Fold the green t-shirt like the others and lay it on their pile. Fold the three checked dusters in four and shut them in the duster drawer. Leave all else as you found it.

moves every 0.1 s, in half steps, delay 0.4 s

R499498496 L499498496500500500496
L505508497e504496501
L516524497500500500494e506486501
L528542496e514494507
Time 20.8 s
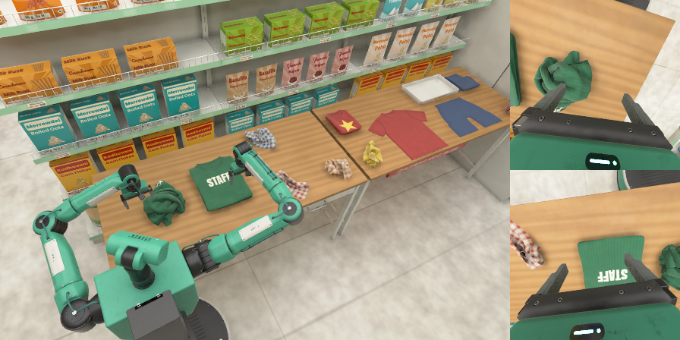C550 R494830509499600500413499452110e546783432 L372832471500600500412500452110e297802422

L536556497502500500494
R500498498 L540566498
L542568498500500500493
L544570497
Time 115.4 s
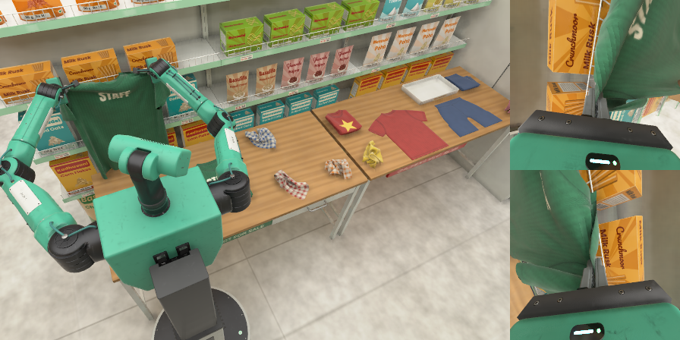C550 R376736602452553570477416549003e472735507 L289736561477554581523584451003e302721423

R525532440496498501500e545536499 L530528437499502496500
R530536437496498501500e550536496 L532536434497502496500
R532540436496498501500e547538493 L530540437497504496500
R531542439494498499500e543538489 L531542441497504496500
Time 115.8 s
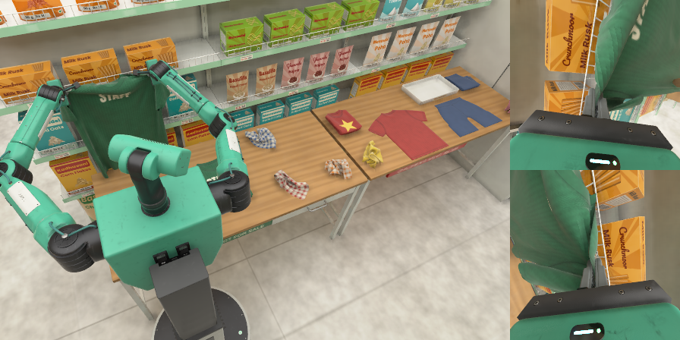C550 R376738599452553570477416549003e475738507 L291738558477554581524584451003e299722420

R527546442494498499500e541536490 L531546443497502496500
R525544444496496499500 L530544445497502496500
R525546444496496499500 L528542445497502496500
R528548445496498501500 L528544445497502496500
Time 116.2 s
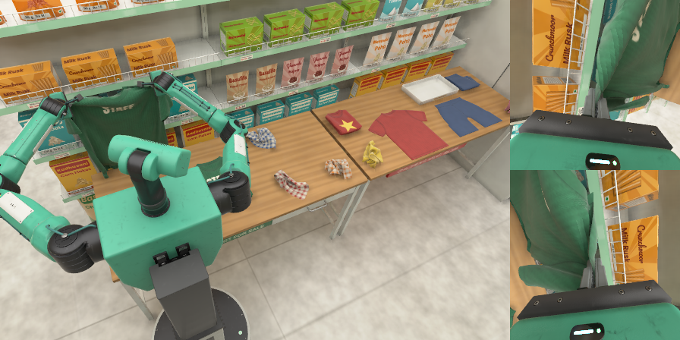C550 R382745586451555568476417550003e487746506 L297745544479555581525583449003e291726409

R530550445496498501500 L527546444497504496500
R530548445494498499500e539528482 L529550443497504496500
R528546445494498499500e538522484 L530550445497502496500
R526548446496498501500e537524482 L528550447497502496500
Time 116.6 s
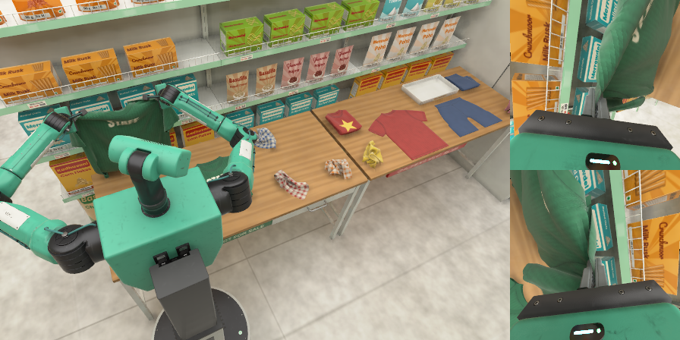C550 R387754575450557565475418552003e497754503 L302754534482557580526581448003e287732399

R526552446496498501500 L524552448495502497500
R528550447494498499500 L526552448495502497500
R526550448494496499500 L526552448497502496500
R522550449 L525552450497504496500e496516470
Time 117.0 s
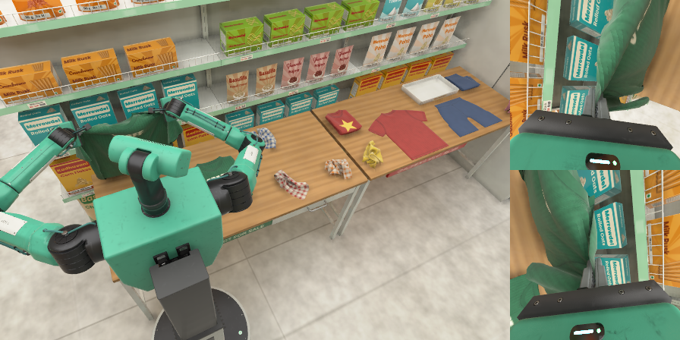C550 R393766562449560562474421555003e506761499 L309766521485559579527579445003e284737390

R523554451496498501500 L525552450e496514470
R523554451494498501500 L525552450497502496500
R523554451496498499500 L527554450497502496500
R525556450496498499500e530518476 L527554452497502496500
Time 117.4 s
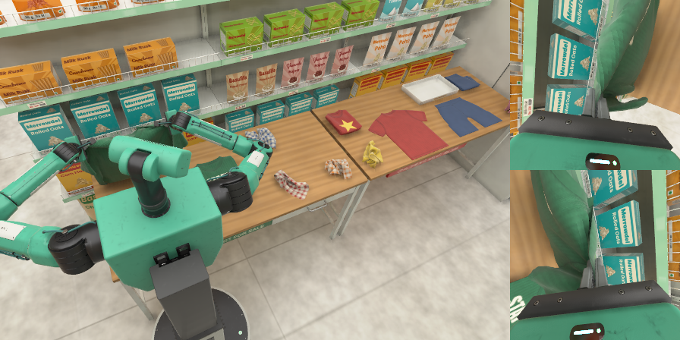C550 R398778551447562559473423557003e515767494 L314778510488562578528577443003e282741382

R523556451496498499500e530516476 L525554452497502496500
R525556450494498501500e529518474 L525554452497502495500
R525558450496498501500e531520471 L527554450497502495500
R525556450496498501500 L527554452497502496500
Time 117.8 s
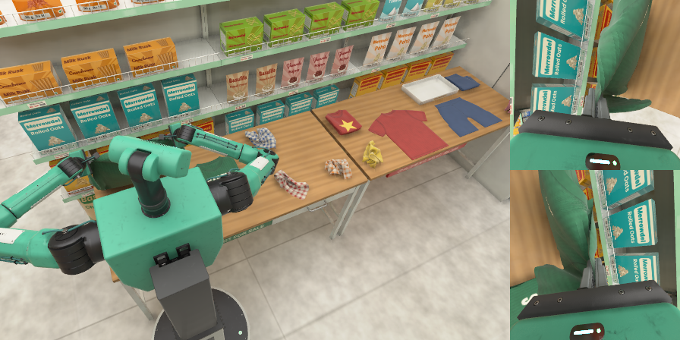C550 R403790541446563556472424559003e522772488 L319789500491564577529575441003e282745375

R525552450496496499500 L527556452497504496500
R525554450496498499500 L525556450497504496500
R524556448494498501500 L524556448497502496500
R524554448494498501500 L524554448497502496500
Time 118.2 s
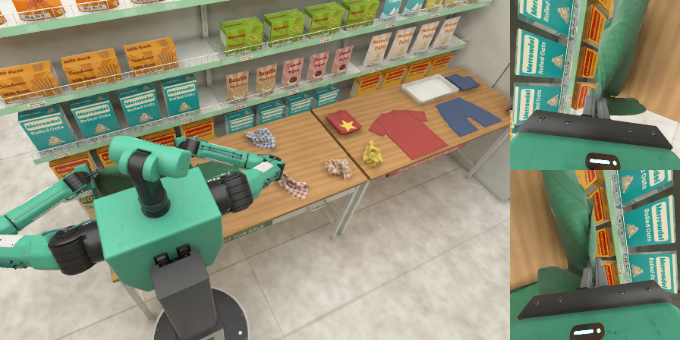C550 R408802530445565553472426561003e529776482 L324802490494565575530573439003e282750369

R525550452496498499500e524508475 L523550451497502496500
R522546455496498499500e518506478 L521544453497502496500e518542460
R519544462e516508478 L520542457497502496500e534570444
R519544462498498500500 L520542457e548584433
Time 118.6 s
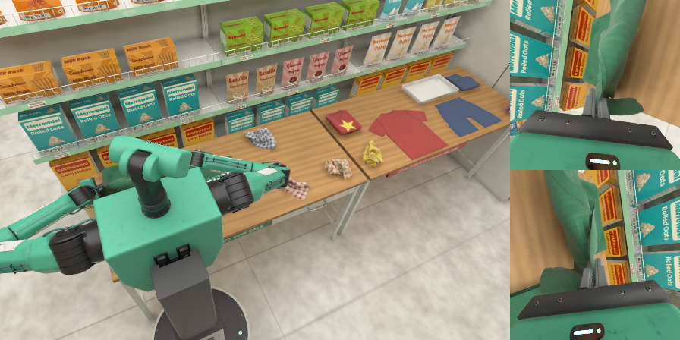C550 R413814520444567550471428563003e535780475 L329814479497567574531571437003e283755362

R522548455496498501500 L522544455498502498500e559588429
R524552448496498501500e519518462 L525550454498502498500e569586427
R524552448496498501500e518530447 L525554452497500496500e572578431
R525552452496498501500e516526448 L525554450e572564433
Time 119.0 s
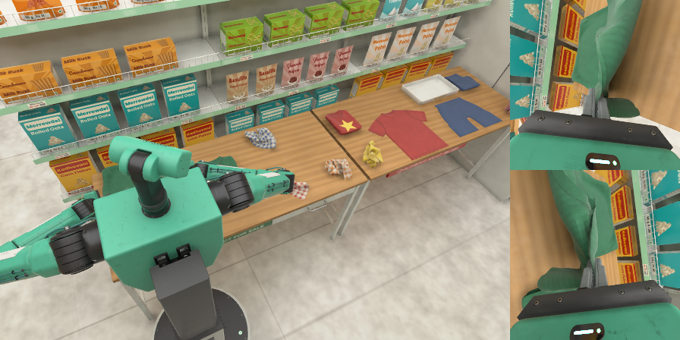C550 R417825511444568547470430565003e540782469 L334824469500569573532569435003e287764352

R523554451496498501500e514526446 L525554450497500496500e569552437
R523554451496498499500e513528440 L525554452497502496500e568544442
R523554451496498499500e512522449 L525554452e569538445
R523552451496500501500e512512459 L527554452498502498500e565532448
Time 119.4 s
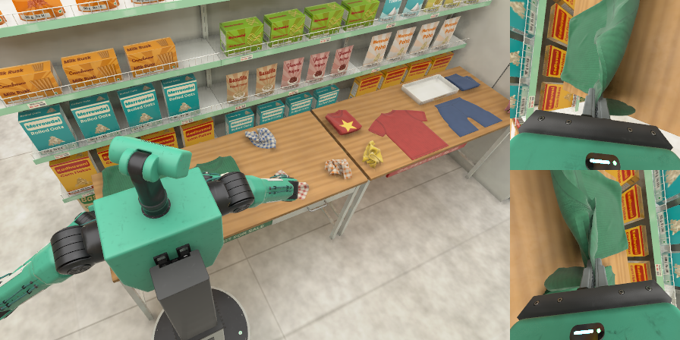C550 R422836501443569544469432566003e544786461 L339835460503570571532567433003e300781337

R523552451496500501500e513514453 L527556452497502496500e558522454
R523552451496498501500e511518441 L527554450497502496500e549514458
R523554451496498501500 L527552450497500496500e543510461
R522554449496498501500 L525552450497500496500e544508463
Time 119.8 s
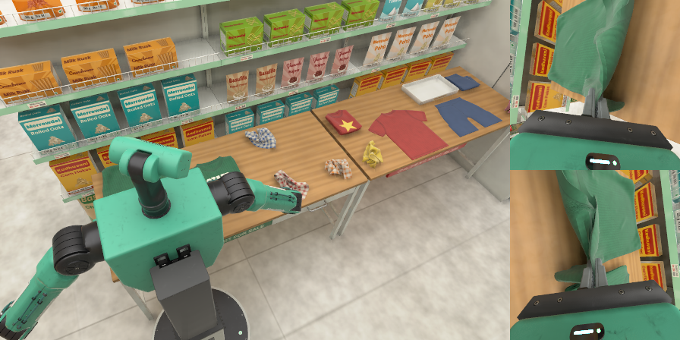C550 R427848490442571541468434568003e548791449 L344847450505571570533565432003e315791324

R524554448 L522552449e544506465
R524554448498500498500e505512444 L522552449500502498500e544504465
R526554448e502516426 L524552448e548504466
R526548448 L525550450e549504470
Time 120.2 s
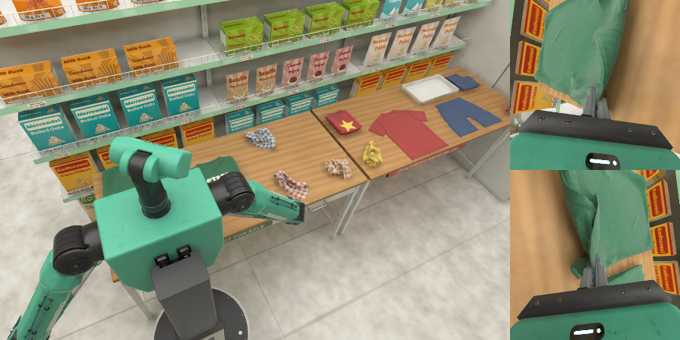C550 R431860480441572538467436570003e550794438 L349859439507572569534563430003e326795314

R523544453 L522544455e545504473
R519536464 L517534464e540504478
R513526473 L513526475e532502485
R509518482 L509518482e521502492
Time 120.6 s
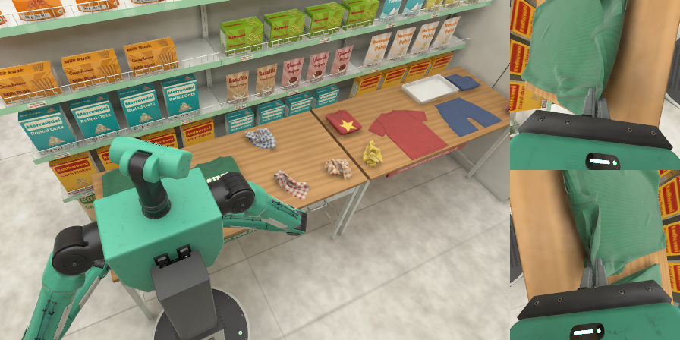C550 R436870470441572536467438571003e551796425 L353869430509572568534562429003e336796306

Le509500496
hold
hold
R502500500
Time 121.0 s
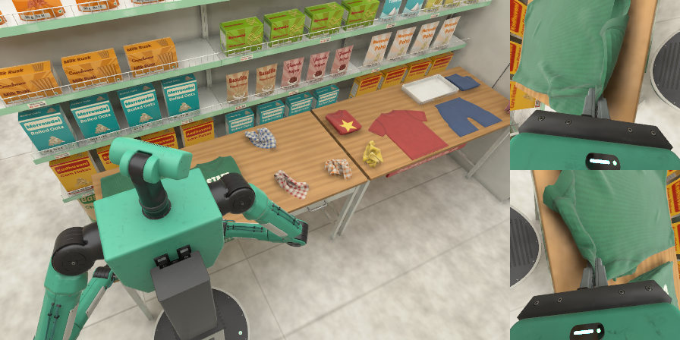C550 R440879461442573536467438571003e551797416 L358878421509572568534562430003e345796301

hold
hold
R500500500 L500500500
R500500502 L498500500
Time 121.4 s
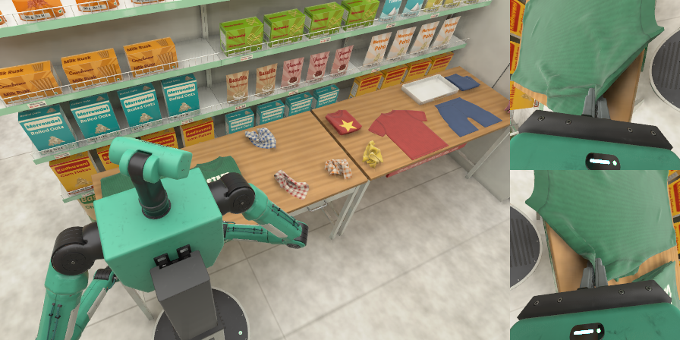C550 R441881460442573536467438571003e551798415 L358880420509572568534562429003e346796301

hold
hold
hold
hold
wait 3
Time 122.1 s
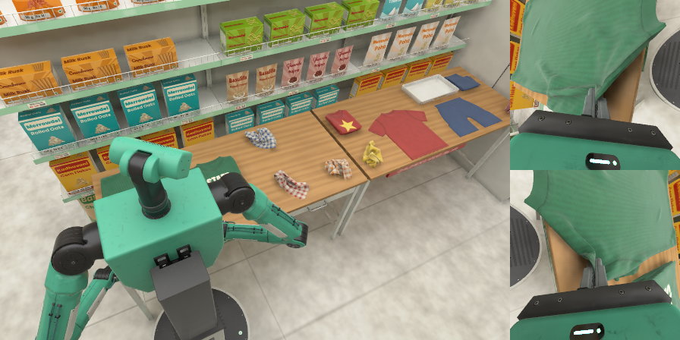C550 R441881460442573536467438571003e551798415 L358880420509572568534562429003e346797301

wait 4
R500498500500500500522 L500498498500500500522
R500496500500500500533 L500496498500500500533e509502496
R502494500 L500496500e514504497
R503494495500500500509 L500494500500500500512e513502495
R510488490 L498486492e514496487
R520476486500500500505 L498474480500500500505e519488474
R531454482 L497456466e526476458
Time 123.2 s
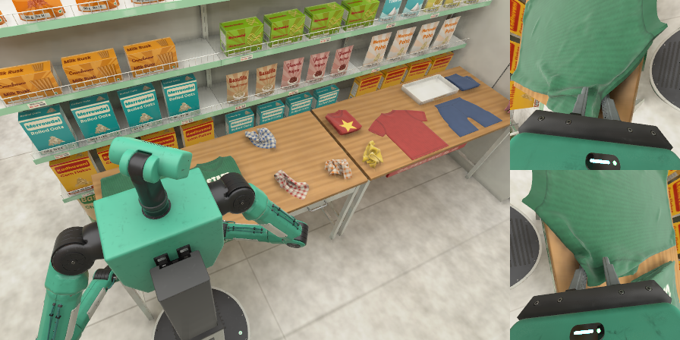C550 R441880461442572537467437571035e551798415 L358880420509573568534562429035e347797301

R538438474500500500503 L496440458498500500503e537470450
R529434482495502493500 L498436468490498502500e558484462
R515434491489504484500 L499436486480496502500e560504486
R503436504483504477500 L498438498472494502500e546516507
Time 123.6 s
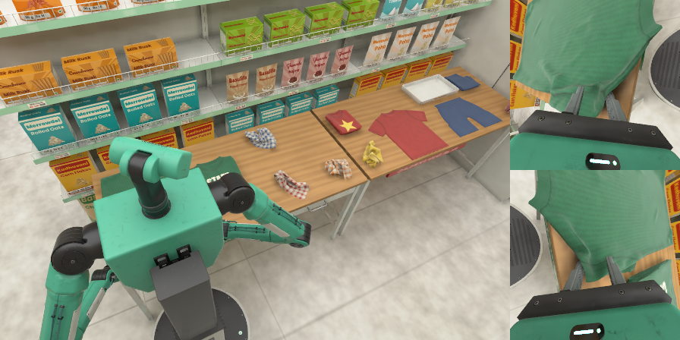C550 R444877459442572537467438571043e554795414 L357876417509573568534562429043e350796298

R495438507480504473505 L495442503468494502505e525524524
R490438510480504473500 L493444507468494502500e506534540
R486438511482506473503 L493442514468494502503e491544557
R480438514482506473500 L492440522466494503500e481552579
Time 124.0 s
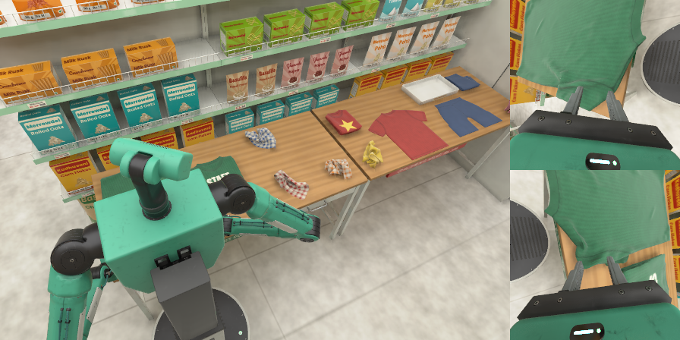C550 R449863455448579534464444575046e562787417 L357862411508579561535555424046e360792290

R471440518480504473500 L490440531466494503500e475558601
R462442526480504473500 L492442542467496500500e458556618
R455444529482504473504 L492446551470496502504e430544630
R449448533483504477500 L491450555472496502500e411528634
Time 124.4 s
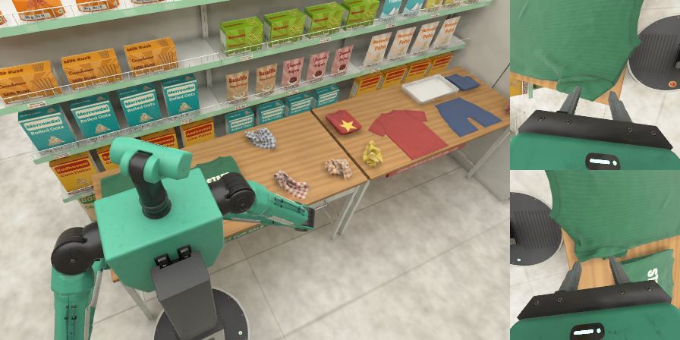C550 R447849458466591523458463583054e558789429 L356849414504591540537536415054e362799297

R445452533485504478500 L493454556474496501500e409512637
R449456531488504482500 L494458552476496503500e417498625
R456462527491504485500 L495464546482496502500e429488606
R469474520494502489500 L497474535488498500500e444486578
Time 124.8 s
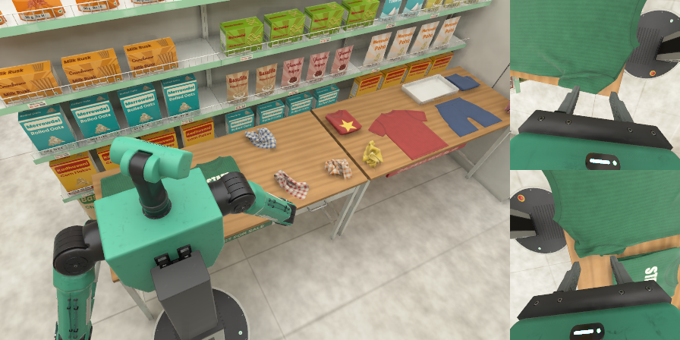C550 R439837463485598511455483588058e540799441 L354837423501598519540516410058e353810320

R480482512495502493505 L498484523492498500505e462486553
R491490504 L502490510e479492529
Le494498509
R502498498502500500497 L502498498500500500497
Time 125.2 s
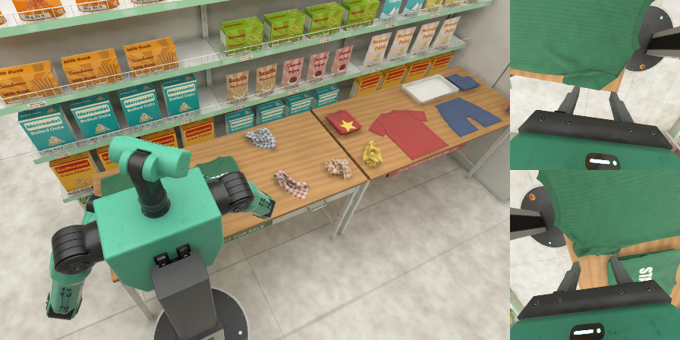C550 R429829470497600503456496590058e518805452 L353829434500600503542503410058e336810346

hold
hold
hold
hold
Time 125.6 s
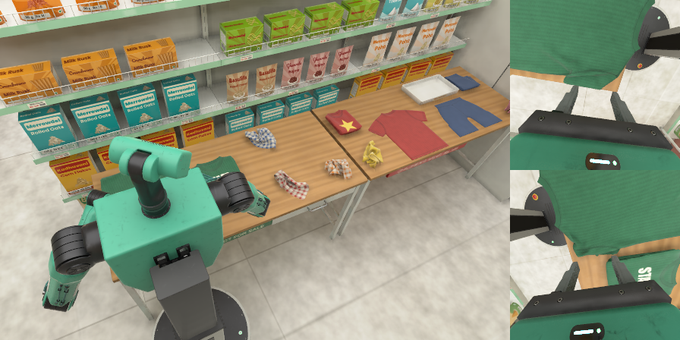C550 R427828471500600501457499590063e513805455 L353828436500600500543500410063e331808353

hold
hold
hold
hold
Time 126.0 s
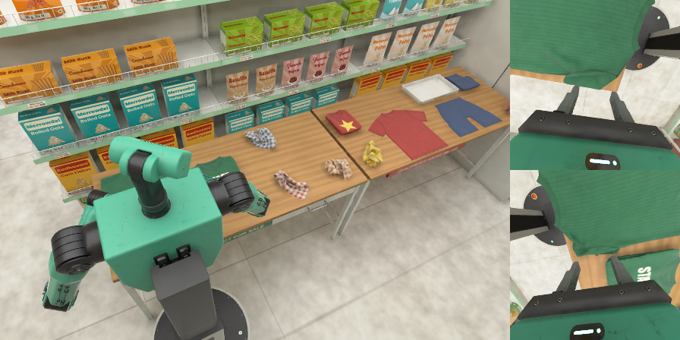C550 R427828471500600501457499590060e512805455 L353828436500600500543500410060e331808353

R500498498 L502498498
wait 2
R502498498
L502500498
B500499502
B500495510
B500488520
B501482531
B502477541
B502472550
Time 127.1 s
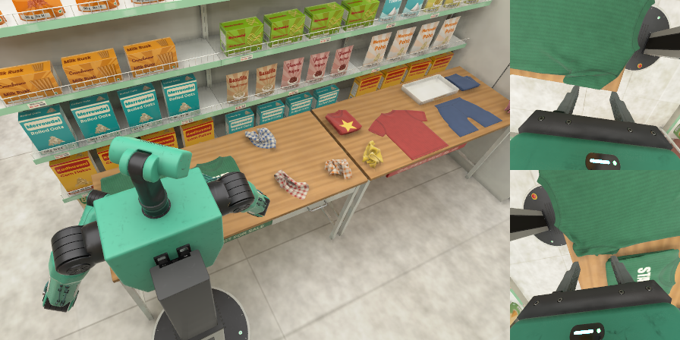C550 R426827471500600501456499590060e512805455 L353828436500600500544500410060e331808353

L502498500 B502467558
B503464565
B504461571
B504458576
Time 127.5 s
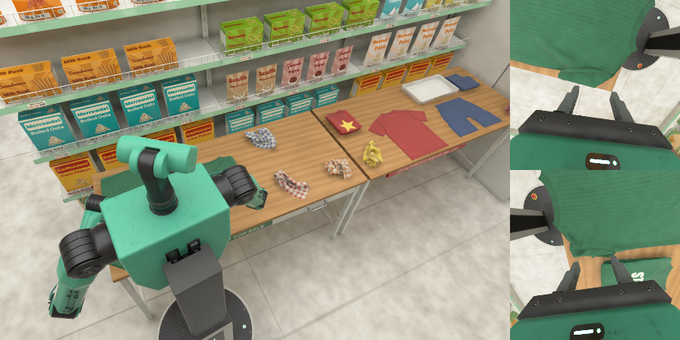C550 R423827474500600501447499585060e510805465 L353828430500600500553500415060e339808347

B504456579
B504455580
B504455580
B504456579
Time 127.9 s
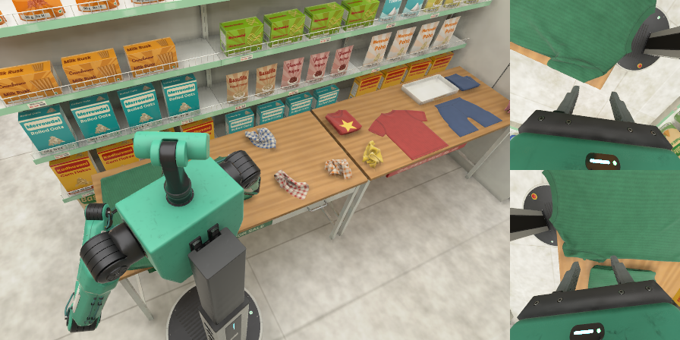C550 R416827476500600501431499573060e503805484 L356828420500600500568500427060e358808336

B504458576
B504461571
B503464564
B503468557
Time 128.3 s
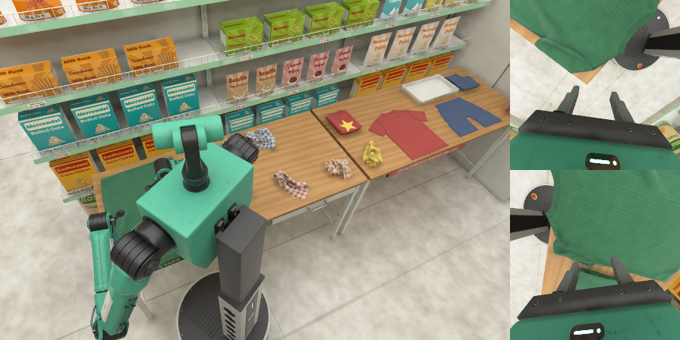C550 R407827478499600501416499554060e490805507 L362828410500600500584500446060e384808328

B502473549
B501478540
B501483530
B501489519
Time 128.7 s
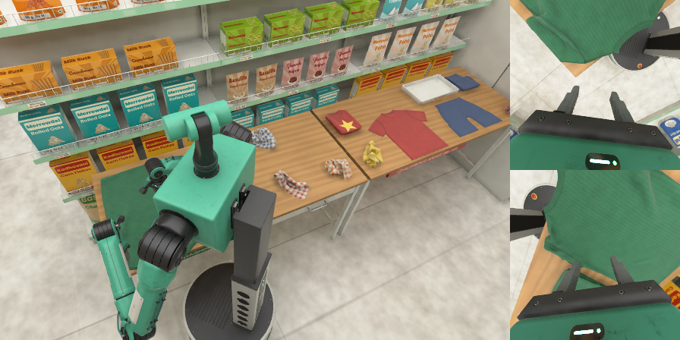C550 R398827478499600501407499536060e474805523 L369828402500600500593500464060e408808326

B500496508
hold
hold
hold
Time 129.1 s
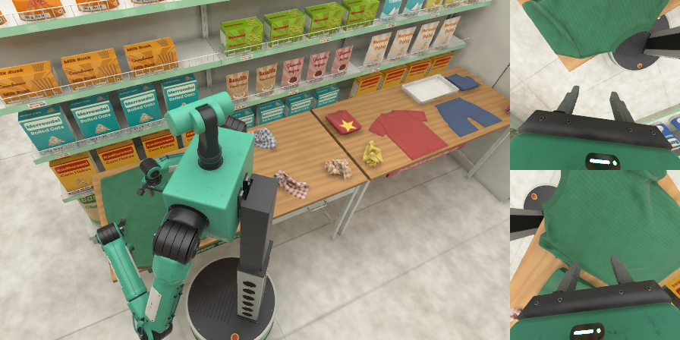C550 R395827478499600501404499526060e463805531 L373828398500600500596500474060e422808327

hold
hold
hold
L502498500e489500496
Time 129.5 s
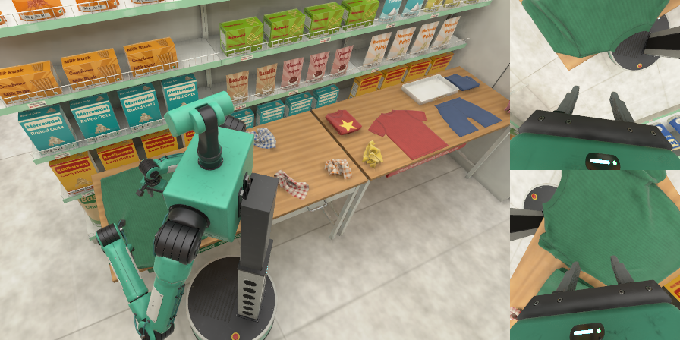C550 R394827477499600501403499525060e461805532 L373828397500600500597500475060e423808327

Le479500488
R502496500e488512502 L502496500e470500484
R502496500e478508515 Le464500481
Re471502528 Le459502478
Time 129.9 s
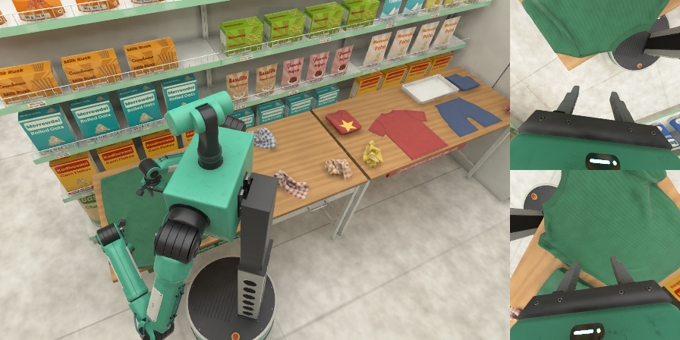C550 R394827477499600501403499525060e461805532 L373828398500600500597500475060e423808328

Re464500534 Le455502478
Re462502534 Le451502477
Re460502535 Le449502478
Re458502533 Le449502482
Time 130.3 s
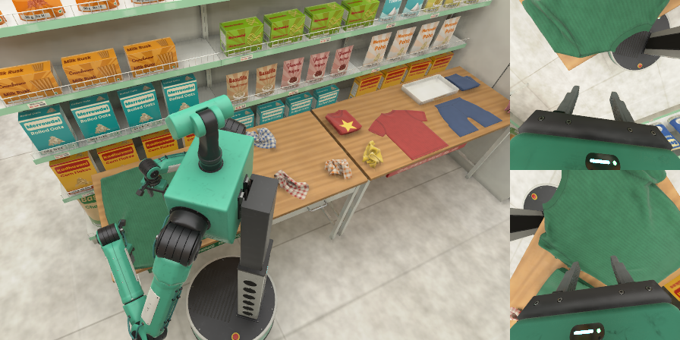C550 R394827477499600501403499525060e459807533 L374828398500600500597500475060e418808324

Re459500531 Le450502484
Re461500528 Le452500485
Re462500526 Le454500487
Re464500524 Le457502488
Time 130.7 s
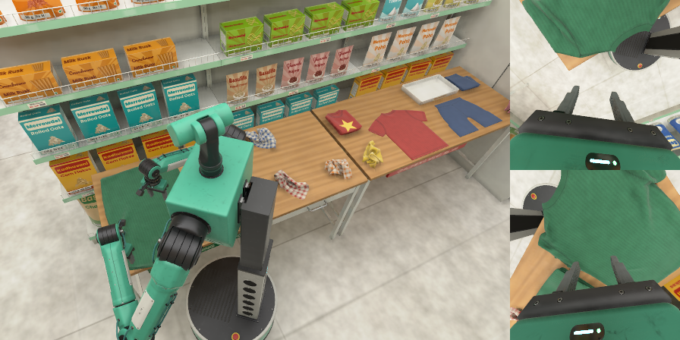C550 R394827477499600501403499525060e451808541 L373828398500600500597500475060e408809319

Re465502519 Le460502492
Re469504516 Le462504495
Re470504514 Le467506496
Re474504511 L502500500e471506498
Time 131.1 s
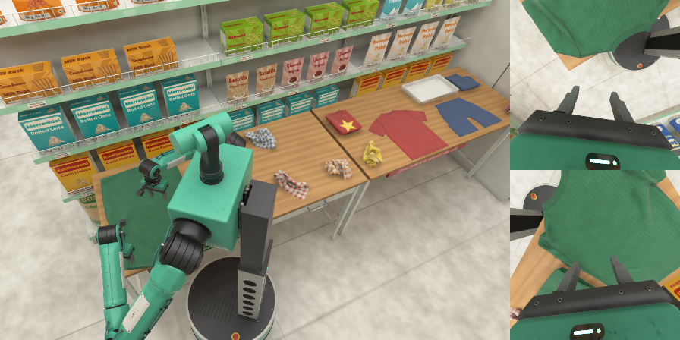C550 R394827477499600501403499525060e443808547 L373828398500600500597500475060e397809316

R502500500e479504508 Le477504498
Re485502507 Le481502498
Re489500506 Le485500499
L504500499
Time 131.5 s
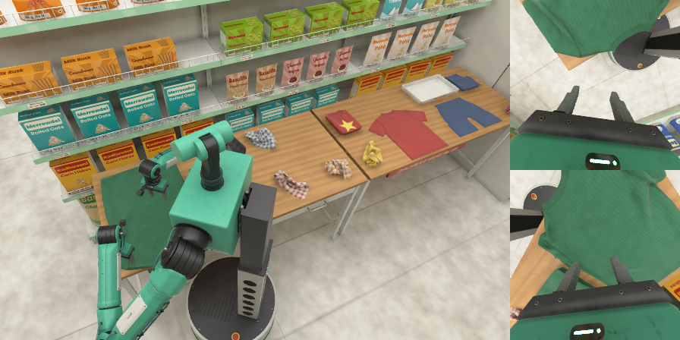C550 R394827477499600501403499525060e437809551 L373828398500600500597500475060e389810314

hold
hold
hold
R502504518500496500500e507480525 L508504521500496500500e483498516
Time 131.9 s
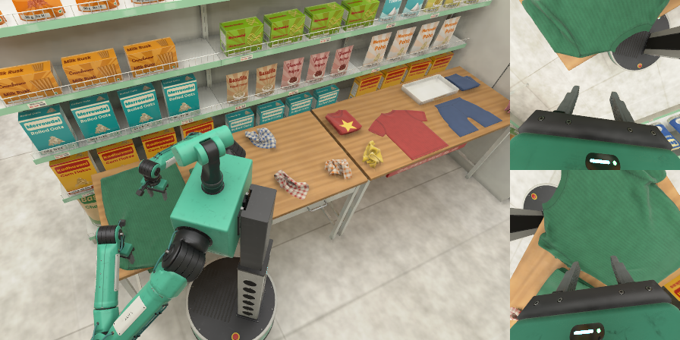C550 R394827477499600501403499525060e433809553 L373828398500600500597500475060e385810313

R500508539502492500503e518456549 L519508543500492500500e467494531
R498514562502490502500e534438567 L529510564500490500500e455488548
R496518574500488502495e550440565 L538512578500486500500e447478560
R496522582502486500500e562456557 L541516584500484500500e442472569
R494522583502484500500 L543518583500484500500e443470573
